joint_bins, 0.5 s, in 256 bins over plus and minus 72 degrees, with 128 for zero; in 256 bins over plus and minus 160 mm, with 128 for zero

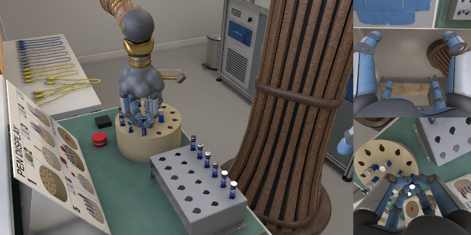R joints 63 81 -94 114 80 -90 70, 611 -322 959, 0 0 -100, 94 -33 0, 9, tips 0 -14 178, 15 0 178, 0 14 178, -13 -1 178. L joints 53 101 -87 98 101 -91 148, 701 293 1149, 0 0 -100, 20 -98 0, 195, tips 0 110 179, 110 0 179, 0 -110 179, -110 0 179. Torso joints 348. Camera 1229 142 1482, -72 -41 -56, -50 87 1

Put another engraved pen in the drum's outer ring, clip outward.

128 126 126 127 125 129 128 0 128 128 128 128 128 128 128 128 128 128 128 128 128 128 128 128 128 128 128 255 128 128 128 128 128 128 128 128 128 128 128 128 128
